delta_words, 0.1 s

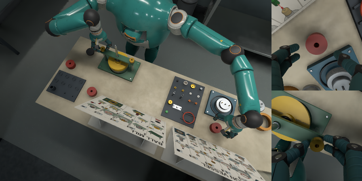R -195 772 543, 1 100 0, -100 1 -5, 30, tips 0 -24 146, 12 22 147, -12 23 146. L 466 852 101, 0 100 0, -51 0 86, 73, tips 0 45 145, 12 -45 146, -12 -45 146. Base. Camera 917, 0 94 34, 100 0 0

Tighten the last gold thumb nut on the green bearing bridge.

R right 0 ccw 5 close 1t500501500i500500500m500500500 L right 0 open 1t500500500i500500500m500500500 B500500500
